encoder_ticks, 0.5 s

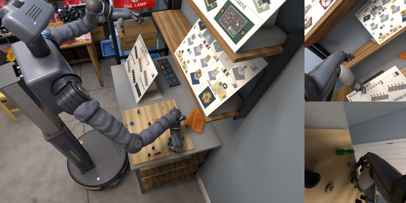R joints 25 40 -34 70 14 -113 85, 398 -490 10, -56 -1 -83, 1 -100 0, 0, tips 18 35 106, 19 54 108, 6 44 67, -9 40 59, -21 39 54. L joints 73 25 -41 125 42 -100 47, 511 45 492, 38 -15 -91, -85 34 -41, 96, tips 15 12 123, 21 -106 124, 4 -106 125, -13 -107 122, -28 -104 102. Torso joints 789. Base. Camera 73 -769 1082, 33 48 -81, 82 -57 -1
2337,2499,1656,2840,2203,761,3019,0,18,35,106,19,54,108,6,44,67,-9,40,59,-21,39,54,2877,2327,1582,3470,2527,910,2578,96,15,12,123,21,-106,124,4,-106,125,-13,-107,122,-28,-104,102,789,0,0,2048

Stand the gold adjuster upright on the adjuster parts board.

2150,2619,1756,3121,2213,914,3129,0,18,38,105,19,52,107,6,44,66,-10,42,59,-21,40,54,2878,2327,1582,3471,2527,909,2579,96,15,12,123,21,-106,124,4,-106,125,-13,-107,122,-28,-104,102,789,0,0,2048
